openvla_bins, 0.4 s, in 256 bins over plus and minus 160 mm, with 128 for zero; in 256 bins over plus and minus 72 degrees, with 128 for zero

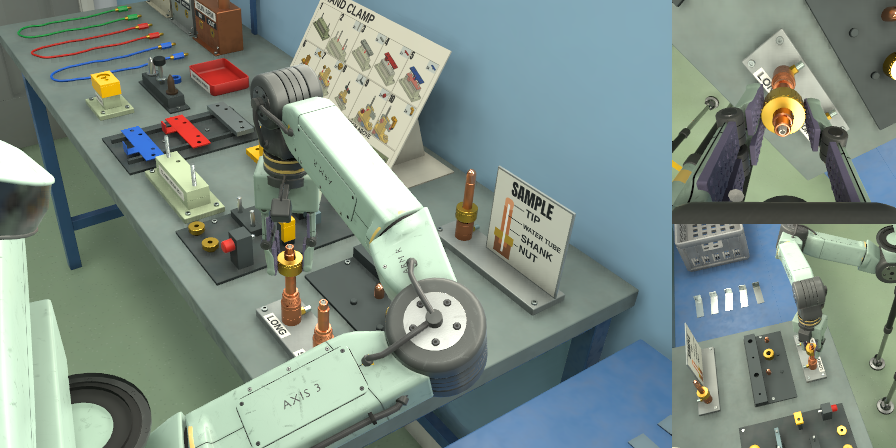R -64 46 1057, -1 82 57, 100 6 -6, 34. Base. Camera 1633, 1 -82 -57

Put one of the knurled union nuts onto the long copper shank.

127 150 144 128 128 128 3 128 128 128
